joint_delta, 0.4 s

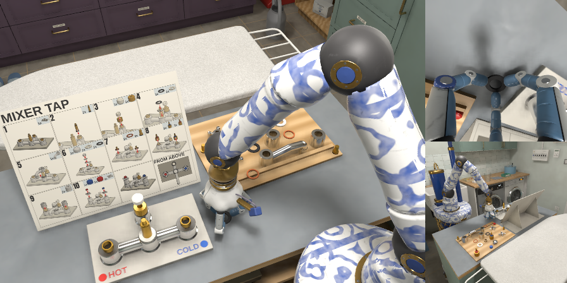R joints -26 31 14 120 -14 31 -38, 369 243 12, 0 0 -100, 1 100 0, 31, tips 0 -24 133, 20 12 132, -20 11 133. Torso joints 532. Base. Camera -121 432 853, 64 -22 -73, -35 -94 -3

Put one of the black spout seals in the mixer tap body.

R508481509498509522493485t500507497i491494495m510495495
